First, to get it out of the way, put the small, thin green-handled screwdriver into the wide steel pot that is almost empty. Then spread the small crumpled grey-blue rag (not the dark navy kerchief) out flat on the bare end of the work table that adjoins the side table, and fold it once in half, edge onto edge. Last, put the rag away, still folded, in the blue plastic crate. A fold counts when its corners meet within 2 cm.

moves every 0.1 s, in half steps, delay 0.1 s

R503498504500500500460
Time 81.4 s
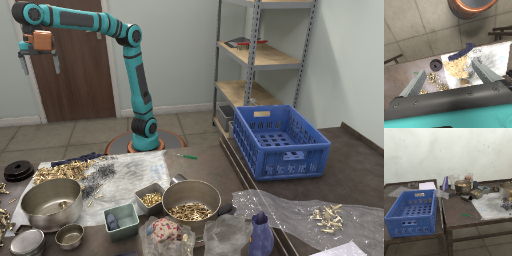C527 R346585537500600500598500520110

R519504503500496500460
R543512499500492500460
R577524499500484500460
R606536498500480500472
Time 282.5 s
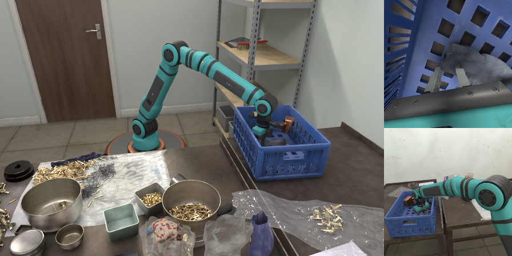C527 R586679543500600504571497571033

hold
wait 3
R502502505501500498490
R504502506501500498490
R504502506501500498493
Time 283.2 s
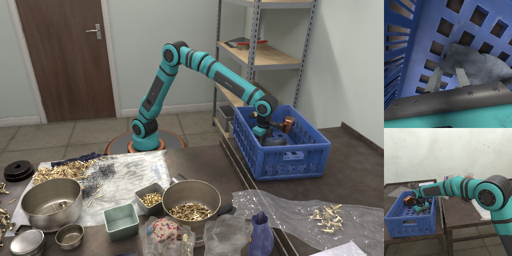C527 R586679543501600505571496571023

hold
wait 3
R499484502499502502500
R499466502495502504500
R504448497495500504500
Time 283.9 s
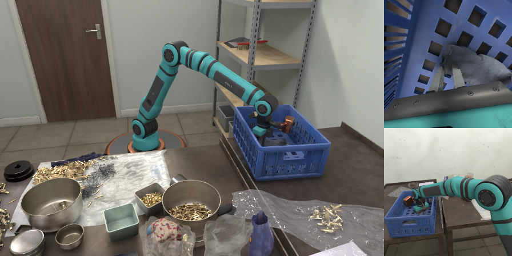C527 R587679543501600505571496570021

R510438494495500504500
R517436489
R523436485
R524438483
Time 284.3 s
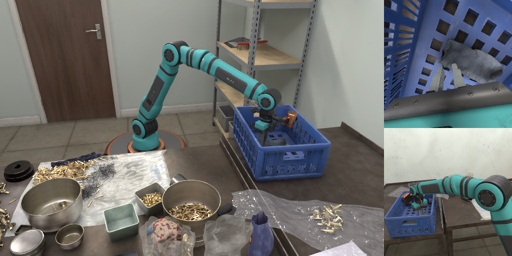C527 R588671542499600503571499570021

R521444486
R513460491
hold
hold
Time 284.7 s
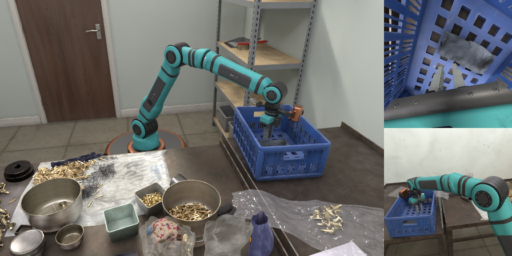C527 R592662540498600503571499570021

hold
hold
R508472497500518500540
R517444493500540500540
R530412490500566500540
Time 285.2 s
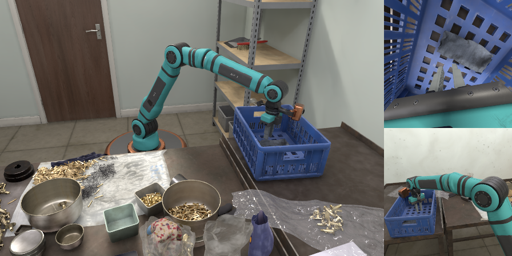C527 R593660539498600503574499567033

R537396490500582500540
R545392487498592499540
R551398488498596499527
R554412487500598500500
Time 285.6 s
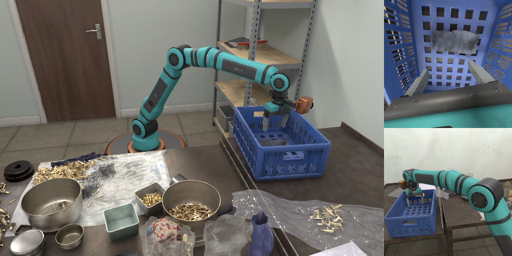C527 R598646537500600503594499534103

R555428490500598500500
R555438490500598500500
R558444492500596500500
R560446492500596500500
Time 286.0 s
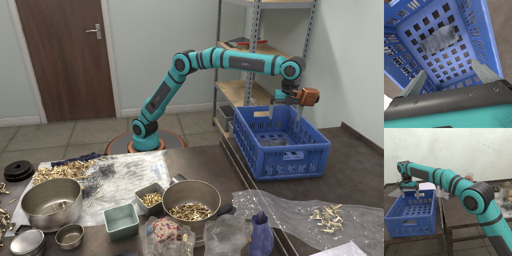C527 R607634535501600503598499480110

R560450492500592500500
R553458493500580500500
R541466494500564500500
R524478497500542500500
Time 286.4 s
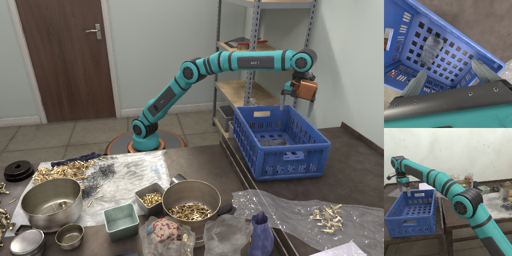C527 R618625533503600501571499430110

hold
R502494501
hold
hold
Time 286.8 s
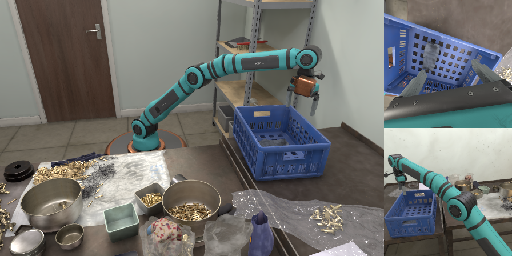C527 R620623533503600501561499421110

hold
R475510492500516500460
R451524482500532500460
R420540468500552500460
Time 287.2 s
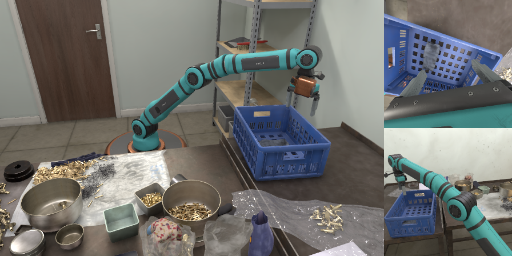C527 R620624533503600501560499420104

R405548463500564500480
R407564462501570503500
R420576464501570507500
R447586471502560514500
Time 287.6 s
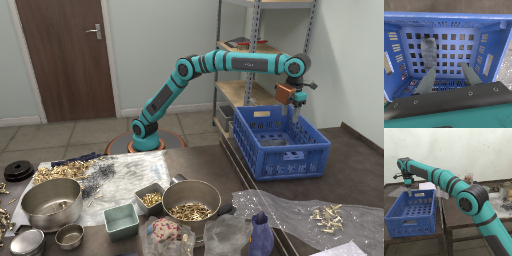C527 R605633526503600501527500404063

R473592477503548520500
R493594483506538523500
R505596487508532524500
R508596488508530524500
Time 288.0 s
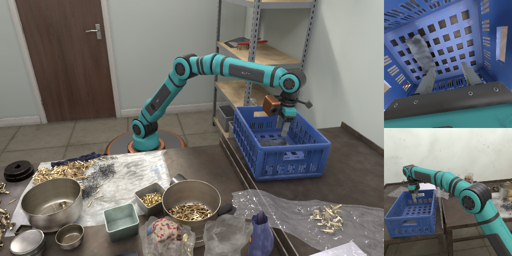C527 R601647523494600503501503400063

R509594491507530526500
R511594492508530524500
R512590490508530524500
R509580491507526522500
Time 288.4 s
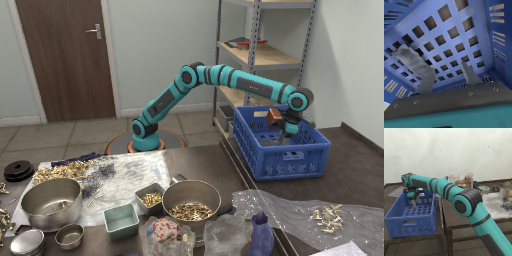C527 R602663521482598509483506402063

R506564492505522516500
R504538497503514511500
R500516500
hold
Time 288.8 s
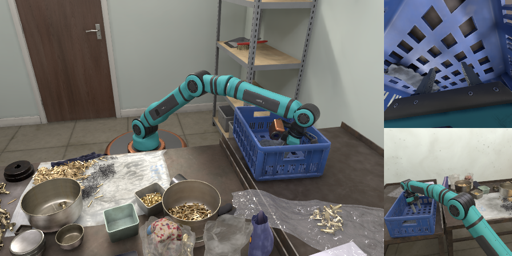C527 R604675519473595516469507405063

hold
hold
R500486509497490485503
R503476520490480470500
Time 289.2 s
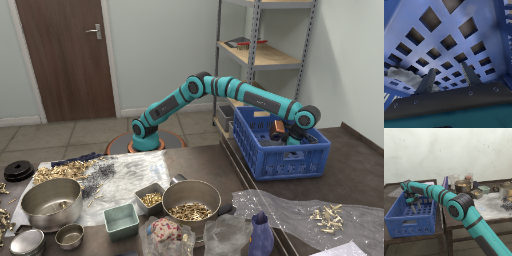C527 R604675519473595517468507405063

R507462535485470450500
R512454547480462438500
R522458563477460435500
R531464581475460438500
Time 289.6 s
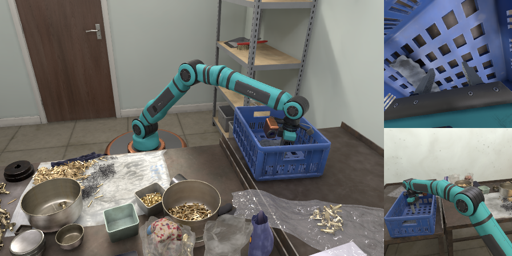C527 R606671524496600506487506401066

R541478600479464444500
R546492609480468452500
R543504601484474461500
R535516581486480470500
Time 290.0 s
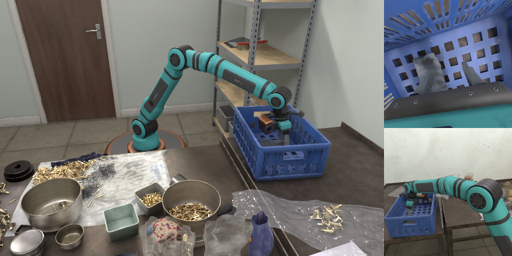C527 R614668541528596496508493401066

R524528555492488480500
R514540534
R506544519
R503542511
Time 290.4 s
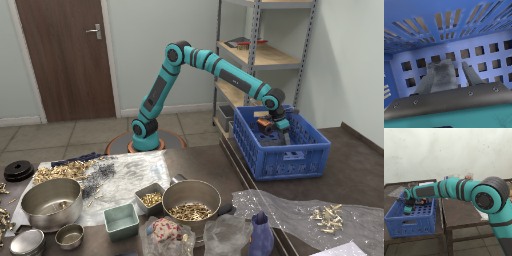C527 R617674548536593494513489401066

R501528507
hold
hold
hold
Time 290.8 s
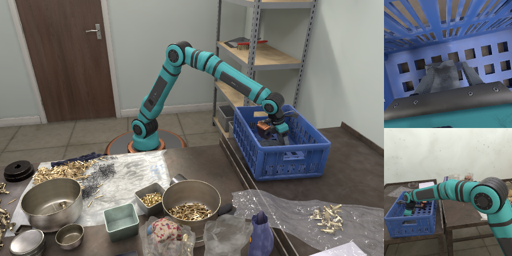C527 R617677549536593495513489401065

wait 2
R497500510494500499481
R496500516489502499500
R496500516
hold
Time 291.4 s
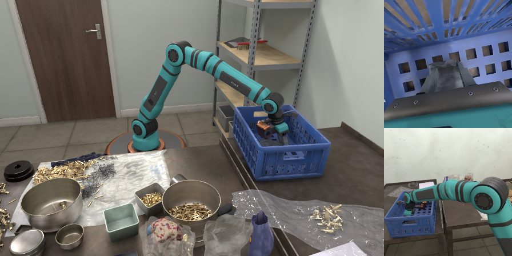C527 R617677550537593492513487402046

hold
hold
hold
hold
R497500510494502499490
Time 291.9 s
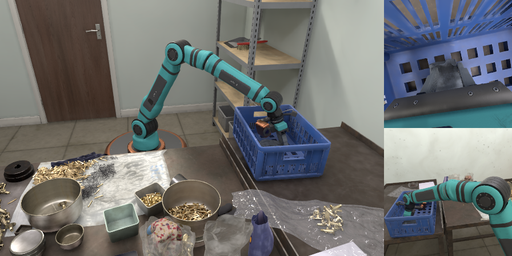C527 R617677551537592491512485402046

R496502516490504497490
R495500518490502497495
R496500512494502499500
hold
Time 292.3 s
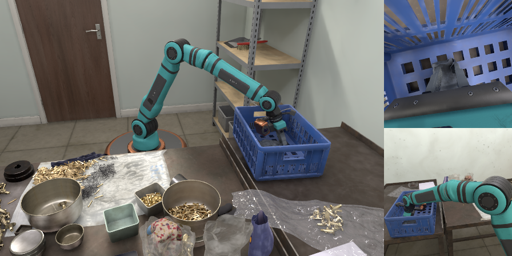C527 R617677553538592487511481402031

hold
hold
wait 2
R500504500512496504497
R500508500522492505500
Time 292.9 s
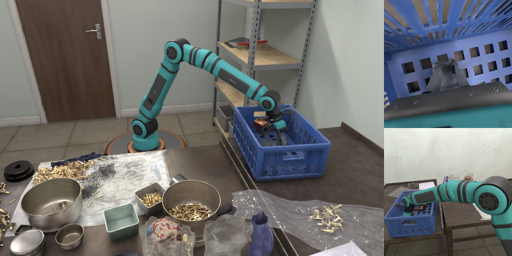C527 R617677553537592487511482402027

R500508500533488506500
R500508500534488504500
R502506501525490504500
hold
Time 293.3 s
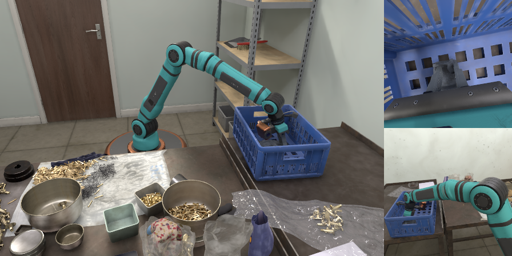C527 R617678553535594503516498401028

R499504502506498501503
R498504504
hold
R499504502
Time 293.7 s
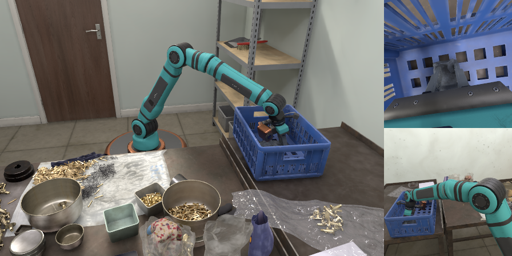C527 R617678553535593507517501402030

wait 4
R497502501496502500500
R497502501489502499500
R498500504489502499500
hold
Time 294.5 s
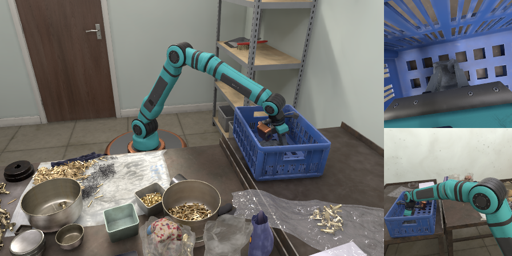C527 R617678553535593503517497401030

hold
R497500501
hold
hold
R499496502
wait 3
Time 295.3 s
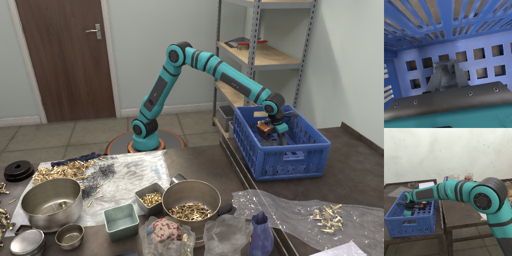C527 R617678553535594503516496401030

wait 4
R497500501502500501504
R497502501
hold
R497502501503500499500
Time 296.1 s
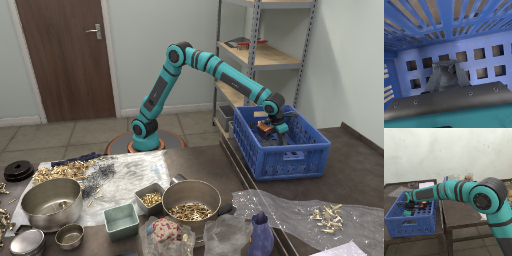C527 R617678553535594503516497401034

hold
hold
hold
hold
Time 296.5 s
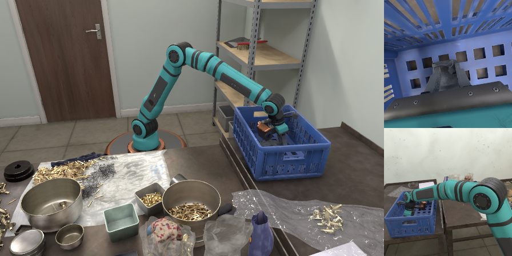C527 R617678553535593504516498401034

hold
R499502502504498502500
R499502502508496502500
hold
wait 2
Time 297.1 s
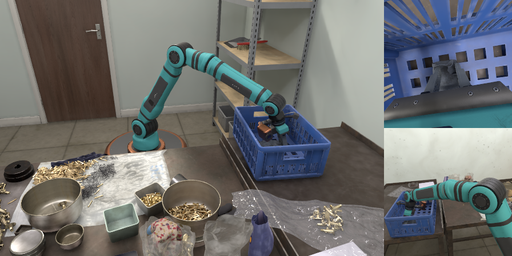C527 R617678553535593507518501402034

hold
hold
R497502505500500500508
R498504508
hold
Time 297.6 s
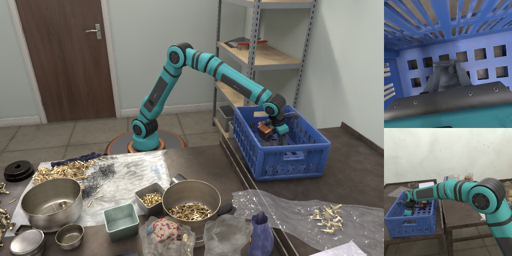C527 R617678553535593508518501402042

hold
R497502505
hold
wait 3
R499502497502500501490
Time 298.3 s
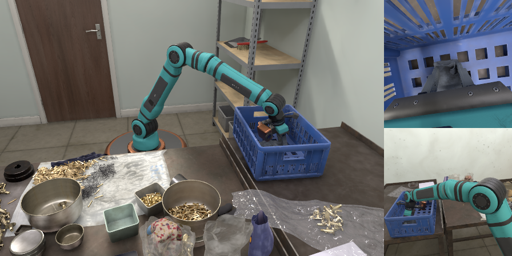C527 R617678554535593507518501402042

R502502492504500502490
R500502491504500502497
hold
R498502499502500501497
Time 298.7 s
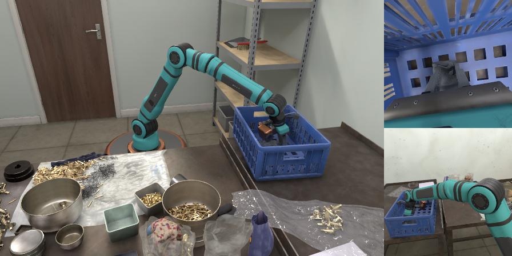C527 R617678553534594509518502402030

hold
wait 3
R499504502498502499500
R499504502495502497500
hold
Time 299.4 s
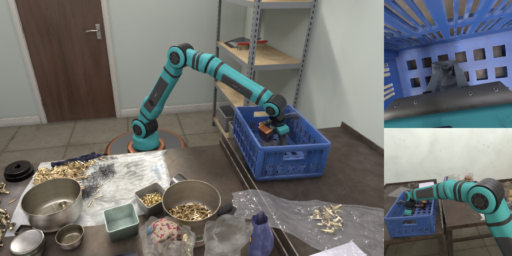C527 R617678553534594508518502402029

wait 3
R497504501
hold
hold
R498504504499500502509
R497504505
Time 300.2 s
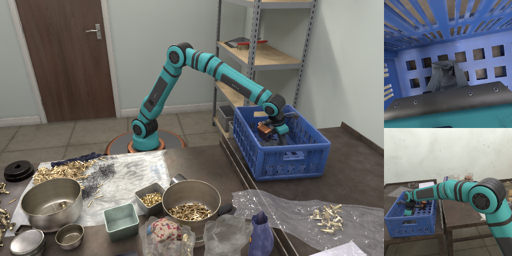C527 R617678552535593506517500402029

hold
hold
hold
hold
hold
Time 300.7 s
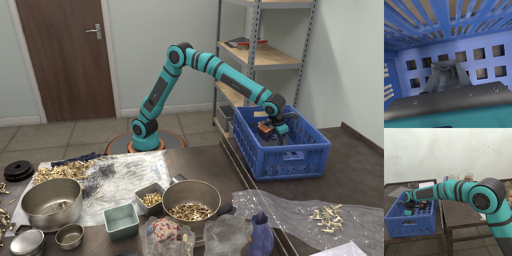C527 R617678553535594506517500402038

R499504506502500501507
R498504508
hold
R497504505500500500500
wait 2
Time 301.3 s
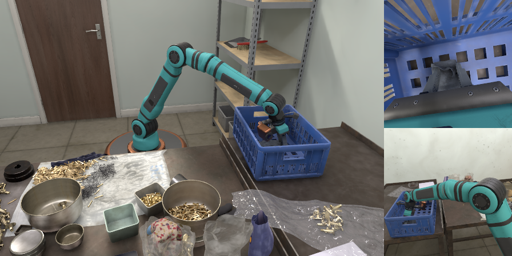C527 R617678553535594506517500401045

hold
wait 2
R499500502489504499500
R496496503481506497500
R498496504481506497500
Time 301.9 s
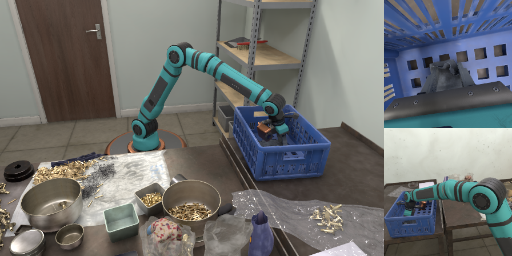C527 R617678553535594506517500401045

hold
hold
hold
hold
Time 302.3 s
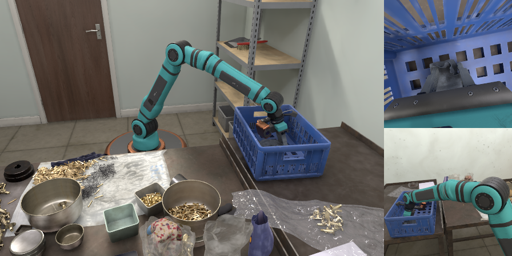C527 R617678554536593497514492401045

R497502501498500499490
R497502501496502498500
hold
hold
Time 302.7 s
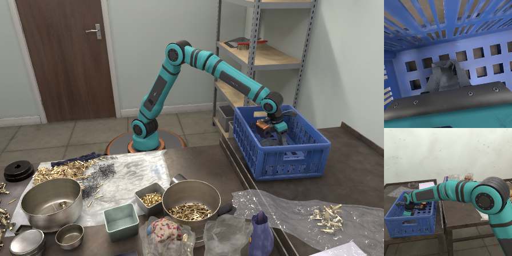C527 R617678554536593497514491401035

R498500499497500501500
hold
hold
hold
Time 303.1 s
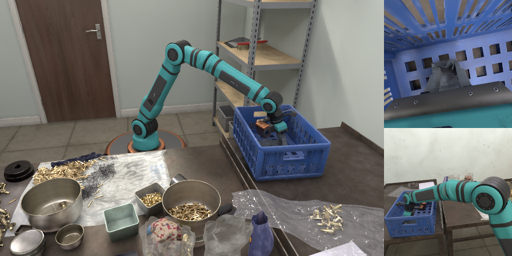C527 R617678554536593496514490401035

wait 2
R499506502513496502500
R499508502521492504500
R500508500521492504500
hold
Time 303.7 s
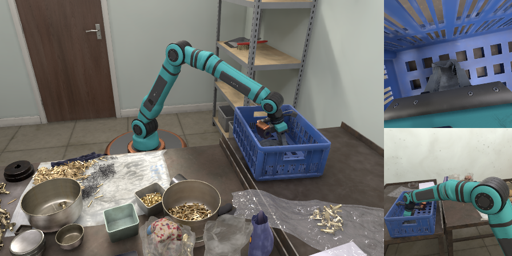C527 R617678554535594503516497401035

R499504502506498501500
R499504502
hold
hold
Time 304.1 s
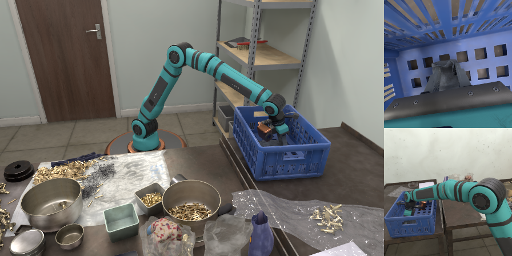C527 R617679553535594507517501402035

hold
R499504502502498501500
hold
hold
hold
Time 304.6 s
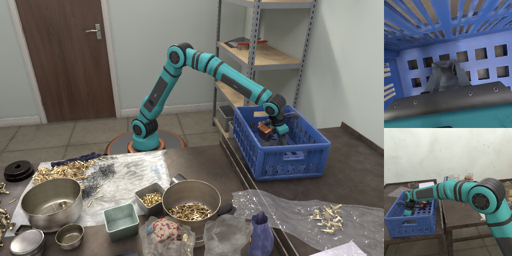C527 R617679553534594508518502402035

hold
hold
R497496501
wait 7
R499498502500500500510
R499500502
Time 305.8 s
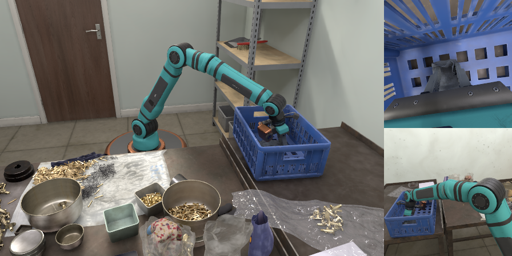C527 R617678553534594508518502402035

R499504502
R499504502
hold
hold
R499504502503500499500
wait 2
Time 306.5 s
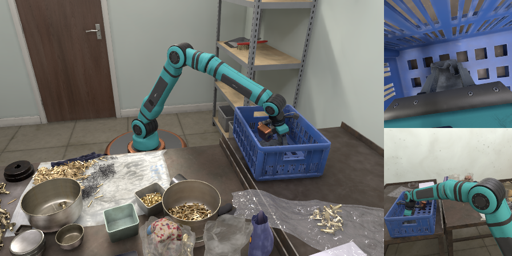C527 R617679553534594508518502402045

hold
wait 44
R499488502
R497472501500500500500
R500456504496502498500
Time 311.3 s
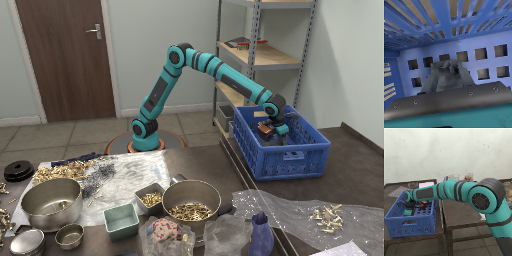C527 R617678553534594509518503402045

R500444509494502495500
R503446515491504491500
R505454516490504488500
R504468513
